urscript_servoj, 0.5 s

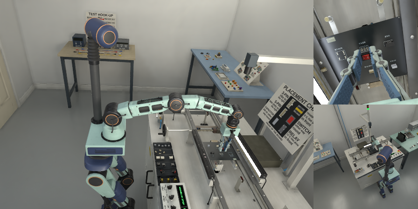R joints 3 67 -9 33 9 81 -98, 719 -69 155, -1 0 -100, -100 1 1, 20. Torso joints 377. Base. Camera 118 -1007 1066, 13 84 -53, 99 -10 9
servoj([0.0546, 1.1720, -0.1654, 0.5752, 0.1568, 1.4105, -1.7094])
rq_move(219)
set_torso([0.377])
set_base([0.000, 0.000, 0.0000])

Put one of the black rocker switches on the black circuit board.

servoj([0.0560, 1.1983, -0.1644, 0.5813, 0.1523, 1.3716, -1.7105])
rq_move(237)
